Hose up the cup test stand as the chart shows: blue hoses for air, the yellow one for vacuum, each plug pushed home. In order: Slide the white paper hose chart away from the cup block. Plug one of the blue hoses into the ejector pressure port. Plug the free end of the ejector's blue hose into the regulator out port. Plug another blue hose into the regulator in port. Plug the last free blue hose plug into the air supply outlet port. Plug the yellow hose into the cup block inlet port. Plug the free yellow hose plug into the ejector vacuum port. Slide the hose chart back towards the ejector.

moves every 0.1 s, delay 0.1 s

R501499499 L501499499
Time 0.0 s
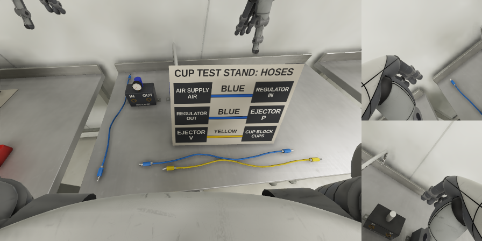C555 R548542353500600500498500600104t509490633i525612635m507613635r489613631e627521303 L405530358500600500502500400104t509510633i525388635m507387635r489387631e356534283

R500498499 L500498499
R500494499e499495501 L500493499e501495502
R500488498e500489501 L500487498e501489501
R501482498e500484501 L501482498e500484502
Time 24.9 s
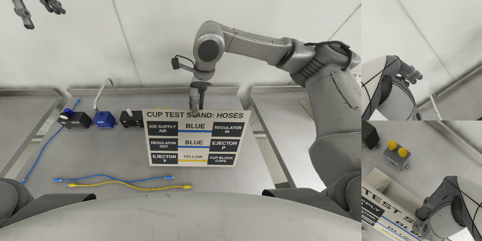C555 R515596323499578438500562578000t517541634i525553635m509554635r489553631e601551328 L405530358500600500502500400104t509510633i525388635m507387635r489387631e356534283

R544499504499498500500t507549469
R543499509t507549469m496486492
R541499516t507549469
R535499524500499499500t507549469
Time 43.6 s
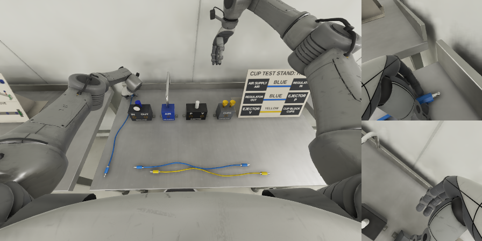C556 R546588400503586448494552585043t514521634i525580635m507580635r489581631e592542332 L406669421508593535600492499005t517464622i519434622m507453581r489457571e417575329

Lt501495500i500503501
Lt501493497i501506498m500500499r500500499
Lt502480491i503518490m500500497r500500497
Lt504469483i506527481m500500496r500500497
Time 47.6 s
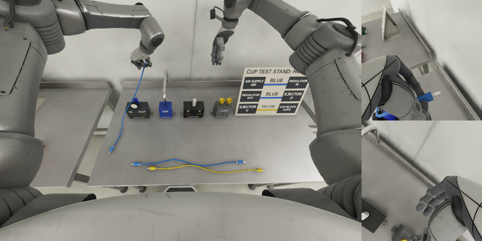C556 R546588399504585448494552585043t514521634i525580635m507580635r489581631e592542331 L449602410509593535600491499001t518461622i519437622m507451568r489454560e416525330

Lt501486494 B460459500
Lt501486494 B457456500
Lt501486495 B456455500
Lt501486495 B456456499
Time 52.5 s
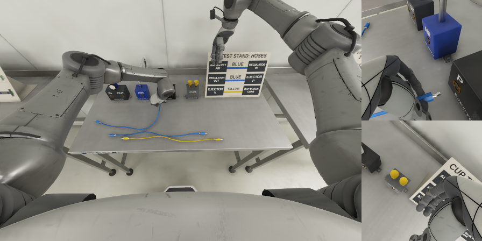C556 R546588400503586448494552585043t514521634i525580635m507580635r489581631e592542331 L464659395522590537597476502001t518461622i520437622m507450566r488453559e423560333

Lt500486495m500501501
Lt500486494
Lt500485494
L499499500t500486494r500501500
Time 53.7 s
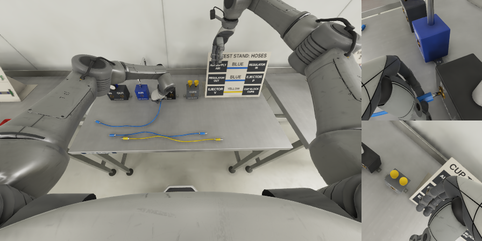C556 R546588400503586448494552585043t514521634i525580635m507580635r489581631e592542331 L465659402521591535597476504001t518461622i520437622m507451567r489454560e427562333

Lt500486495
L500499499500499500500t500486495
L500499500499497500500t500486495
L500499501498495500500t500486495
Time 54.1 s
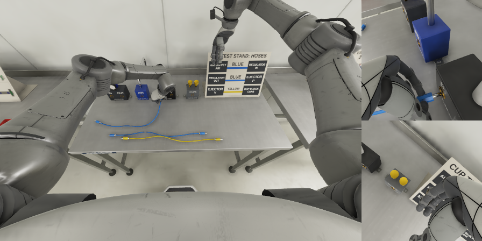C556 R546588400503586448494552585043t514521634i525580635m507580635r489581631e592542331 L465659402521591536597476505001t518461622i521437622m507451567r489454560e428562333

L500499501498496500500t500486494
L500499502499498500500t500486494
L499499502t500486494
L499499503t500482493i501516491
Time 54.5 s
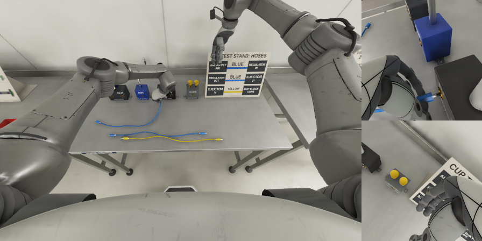C556 R546588400503586448494552585043t514521634i525580635m507580635r489581631e592542331 L465659403519592534597476510001t518461622i521437622m507451567r489454560e430564333

L499499503t501479491i502519488
Lt502476489i504522486
Lt502472487i505524484
Lt503470485i506527482
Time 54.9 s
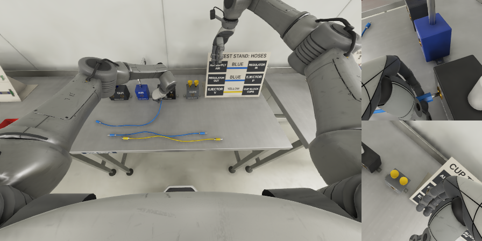C555 R546588400503586449494552585043t514521634i525580635m507580635r489581631e591542332 L465659404519592534597476510000t518461621i519438621m507451567r489454560e431564334

Lt503468484i506528481
L498499498t503469484i506528480
L498499495t503469484
L499500494t503470485i506527482
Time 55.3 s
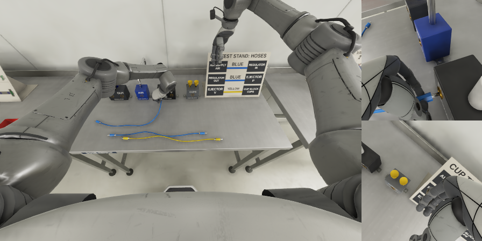C556 R546588400503586449494552585043t514521634i525580635m507580635r489581631e591542332 L465659404519592535597476510000t518460621i519437621m507451567r489454560e430564334

Lt502475489i505523486m500499499r500499499
Lt501480492i504519490m500499498r500499498
L499498498t500485495i503514493r500499499
Lt500486495i503513493m501500500
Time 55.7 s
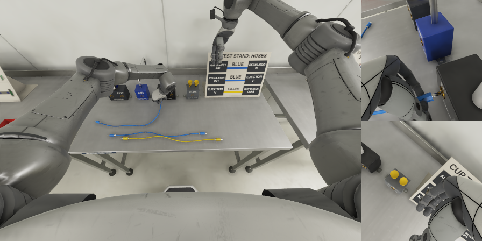C556 R546588400503586448494552585043t514521634i525580635m507580635r489581631e592542331 L465659402519592534597476510001t518461622i519437622m507451566r489453559e430564333

Lt500486494m500501501r500500501
Lt500486494m500501502
Lt500486494
Lt500486494
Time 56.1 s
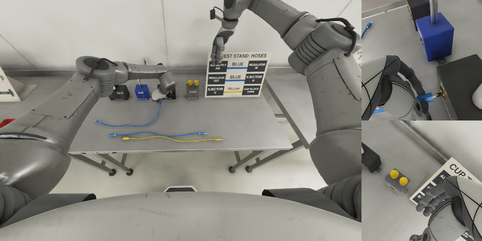C556 R546588400503586448494552585043t514521634i525580635m507580635r489581631e592542331 L465659402519592534597476511001t518461622i521437622m507451567r489453559e430564333

L499499499500501500500t500486494
L498500500501502500500t500486494
L498500501t501485495
L499499501t501485495r500501501
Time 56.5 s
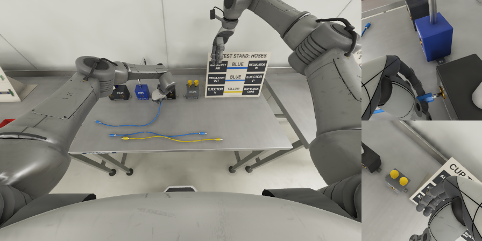C556 R546588400503586448494552585043t514521634i525580635m507580635r489581631e592542331 L465659402519592534597476509001t518461622i521437622m507451567r489453559e429564333

L500499501t501485494
L500499502t501485494
L499499502t501485494
L499499502t501486494
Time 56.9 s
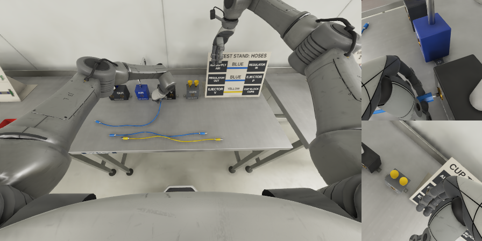C556 R546588400503586448494552585043t514521634i525580635m507580635r489581631e592542331 L464660404519592535597476509001t518461622i521437622m507451567r489454560e430564333

L500499501t501483493i501515492
Lt502479491i502518489
Lt502476489i503521487
Lt503473487i505524485
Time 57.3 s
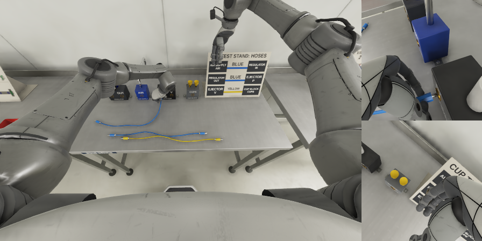C556 R546588400503586448494552585043t514521634i525580635m507580635r489581631e592542331 L465660404520592535597476509000t518461622i519437622m507451567r489454560e431564334

Lt504468483i506527481
L499498502t504468483i506528480
L499498504t504468483
L499499506t503469484
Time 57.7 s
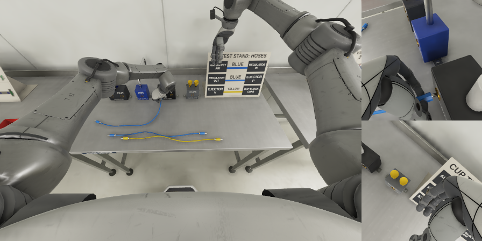C556 R546588400503586448494552585043t514521634i525580635m507580635r489581631e592542331 L465659405520592535597476509000t518460621i519437621m507451567r489454560e431564334

L498499508t503469484
L498499507t503469484
L498499509t503469484
L498499510t503469484i506528481
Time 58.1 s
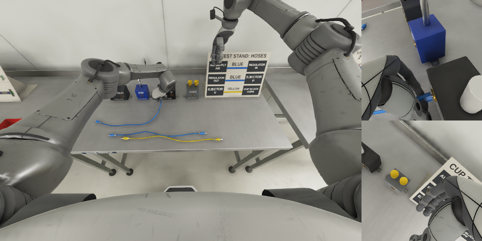C555 R546588400503586449494552586043t514521634i525580635m507580635r489581631e591542332 L465659407519592534597476509000t518460621i519437621m507451567r489454560e432565334

L498500510t504468483i506527482
Lt504468483
Lt504468484
Lt504469484
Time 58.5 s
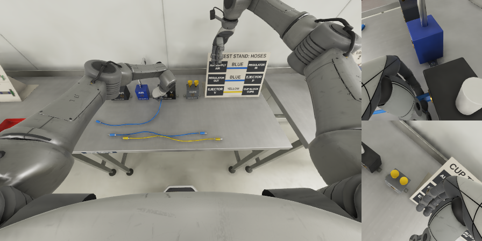C555 R546588401503586449494551586043t514521634i525580635m507580635r489581631e591542333 L465660409520592534597476509000t518460621i519437621m507451567r489454560e434567335

Lt504469484
L498499506t504468484
L498499504t504468484
L498499501t504469484
L498499499t504468483
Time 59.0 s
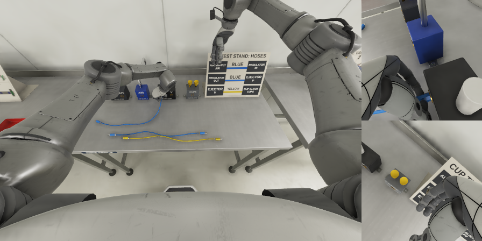C555 R546588401503586449494552586043t514521634i525580635m507580635r489581631e591542333 L465659409519592535597476509000t518460621i519437621m507451567r489454560e434566334

L499499498t504468483
L499499498t504468483
Lt504468484
Lt504468483
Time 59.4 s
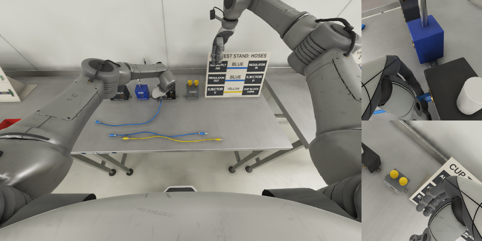C556 R546588400503586448494552585043t514521634i525580635m507580635r489581631e591542331 L465659407519592535597476509000t518460621i519437621m507451567r489454560e432565333

Lt504468483
Lt502478490i504519489
Lt501495498i501505498
Lt500501500i501500500
Li500499500
hold
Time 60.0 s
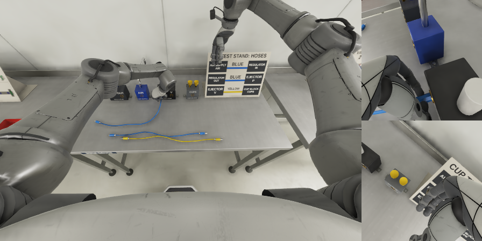C556 R546588400503586448494552585043t514521634i525580635m507580635r489581631e592542331 L464659407519592535597476509002t518462621i519436622m507451567r489454560e432565333

Lt500500499i499500500
Lt500503500i500497500
Lt499508500i499492500m500501505r500502504
Lt499509501i499491501m500502508r501503507
Lt499505501i499496502m500502508r501502507
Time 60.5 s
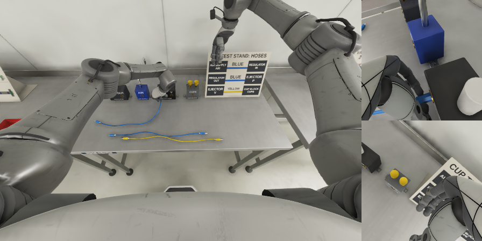C556 R546588400503586448494552585043t514521634i525580635m507580635r489581631e592542331 L464659407519592535597476509008t517466621i519432622m507452569r489454561e432565333

L499496497m500500506r500501506
L497488493m500499504r500500504
L495480489m500499503
L495475487
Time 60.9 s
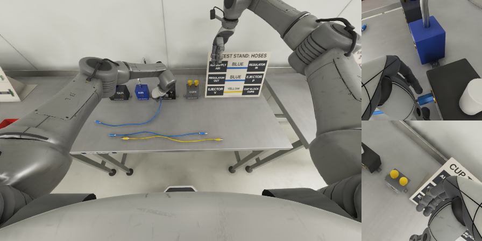C556 R546588400503586448494552585043t514521634i525580635m507580635r489581631e592542331 L464658406519592535597476509015t516471622i518428624m507453578r489457570e430563333

L495471484r500500501
L494463479499499500500m500500501
L487461473499495501500
L469474471500488502500
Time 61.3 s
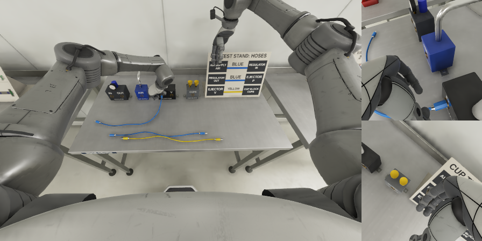C556 R546588400503586448494552585043t514521634i525580635m507580635r489581631e592542331 L462645399519592535597476509015t516471622i518428624m507453580r489457571e421552333

L454490471500483502500
L447500472499480502500
L445504474499479503500
L445506474499480504500
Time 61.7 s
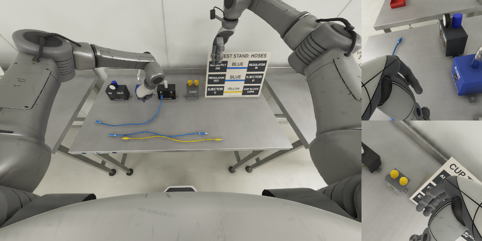C556 R546588400503586448494552585043t514521634i525580635m507580635r489581631e592542331 L445638387508592539593478531015t516471622i518428624m507453580r489457571e407545330

L446506474499480504500
L446507474499479503500
L446509474499479503500e475505487
L447511474499480503500e477506488
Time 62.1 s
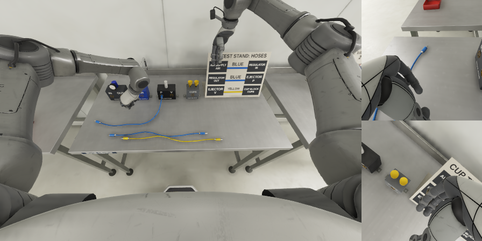C556 R546588400503586448494552585043t514521634i525580635m507580635r489581631e592542331 L420641376492592539580483557015t516471622i518428624m507453580r489457571e394546323

L447511475499480503500
L447512475498480503500
L448512476498480503500
L449513476498481502500
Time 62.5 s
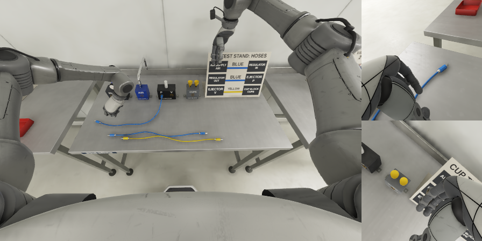C556 R546588400503586448494552585043t514521634i525580635m507580635r489581631e592542331 L397647365477592532559487579015t516471622i518428624m507453580r489457571e383549316

L453511478498482502500
L463509482498486502500
L475506488499491502500
L488502494500495501500
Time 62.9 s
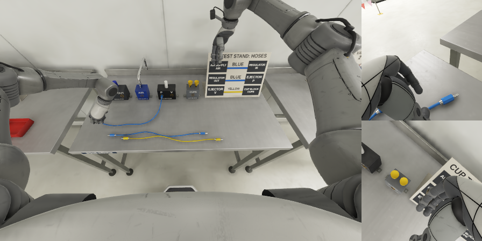C556 R546588400503586449494552585043t514521634i525580635m507580635r489581631e592542331 L376652356467592522537491592015t516471622i518428624m507453580r489457571e375553309

hold
hold
hold
hold
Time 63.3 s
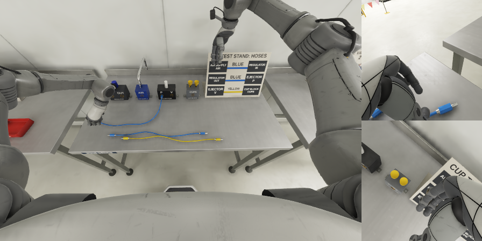C556 R546588400503586448494552585043t514521634i525580635m507580635r489581631e592542331 L373653355466592521533491594015t516471622i518428624m507453580r489457571e374553308

hold
L502499498
hold
hold
L494507503
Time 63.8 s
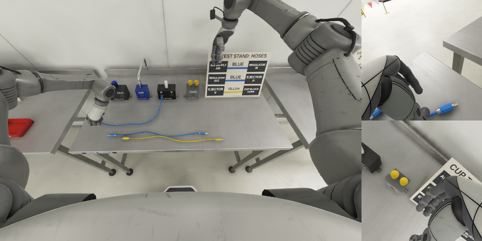C556 R546588400503586448494552585043t514521634i525580635m507580635r489581631e592542331 L373653354466592521533491594015t516471622i518428624m507453580r489457571e374553308

L488516507
L485522508
L484523509
L488519506
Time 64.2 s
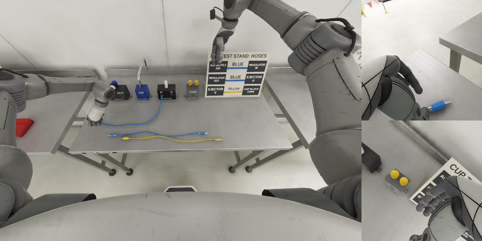C556 R546588400503586449494552585043t514521634i525580635m507580635r489581631e592542331 L368660357466592520533491594015t516471622i518428624m507453580r489457571e376559310

L494514503
L498512500
L501510499
L501505499
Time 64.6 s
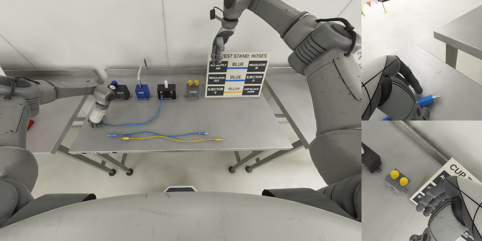C556 R546588400503586449494552585043t514521634i525580635m507580635r489581631e592542331 L365667359466592520533491594015t516471622i518428624m507453580r489457571e379565311

L501503499i499498501
L501503500500500499500
Li499497502
hold
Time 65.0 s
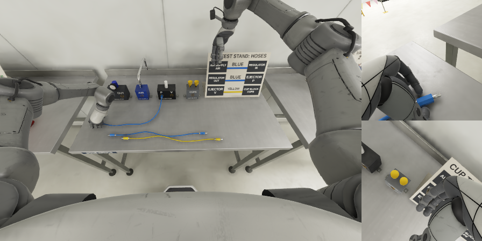C555 R546588400503586449494552585043t514521634i525580635m507580635r489581631e592542332 L364668360466592520533492594014t516471622i518429622m507453580r489457571e379566311

Lt500498500i499498502
Lt501495500i500502502
Lt501495500
Lt501495500i500502502
Lt501495500i500502502
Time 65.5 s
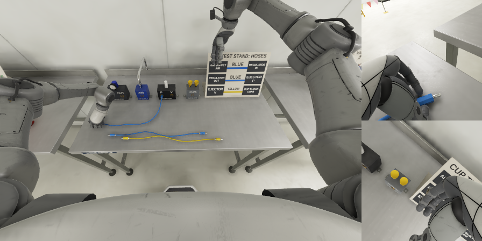C555 R546588400503586449494552585043t514521634i525580635m507580635r489581631e592542332 L364668360466592520533492594009t517467622i519431622m507453580r489457571e379566311

Lt501495500i500502502
Lt501495500i500502502
Lt501495500i500503501
Lt501488496i501510496m500500498r500500498
